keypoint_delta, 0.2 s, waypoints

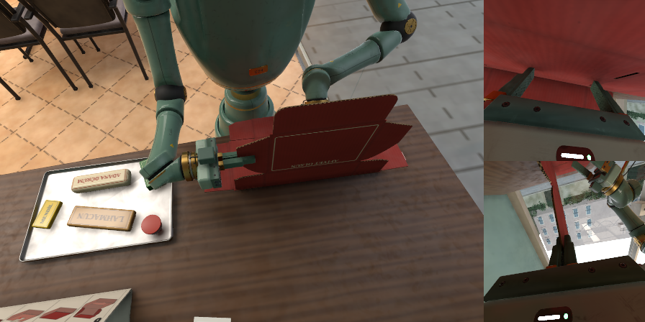R -7 507 303, 99 0 14, -14 1 99, 2. L 204 664 413, 7 65 -76, 100 0 9, 110. Base. Camera 1482, -4 86 50, 100 5 0

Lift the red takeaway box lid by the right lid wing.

R503501510498501512498504503 L501507499501504505501505505 B500500500
